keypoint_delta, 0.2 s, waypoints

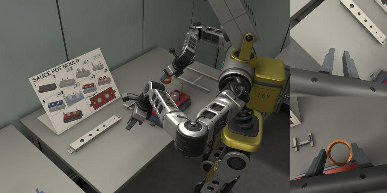R 119 794 1241, -40 82 41, 72 1 69, 57. L -60 761 825, -47 88 7, 14 0 99, 20. Base. Camera 944, 0 60 80, 100 -1 0

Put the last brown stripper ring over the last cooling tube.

R525495455507501503488499493 L500499500 B500500500
